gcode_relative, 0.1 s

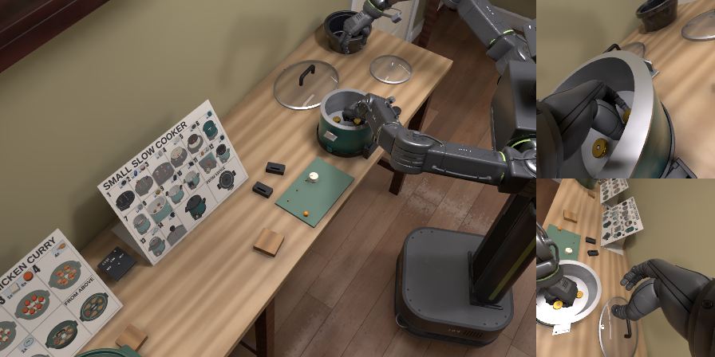R 563 -200 320, -1 0 -100, 87 49 0, 35, tips 13 15 104, 20 63 105, 5 63 105, -8 34 55, -18 33 50. L 516 -137 66, -14 -13 -98, -76 65 2, 13, tips 13 -22 104, 13 -56 105, 5 -37 59, -8 -34 53, -18 -34 47. Base. Camera 568 1144 1399, 12 -59 -80, -98 -19 0

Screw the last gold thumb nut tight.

T1 G91 G1 X0.0 Y0.0 Z0.0 A0.0 B0.0 C0.0 S35.6
T2 G91 G1 X0.0 Y0.0 Z0.0 A0.0 B0.0 C0.0 S0.0
T2 M100 (thumb) -1.1 -0.6 -0.1
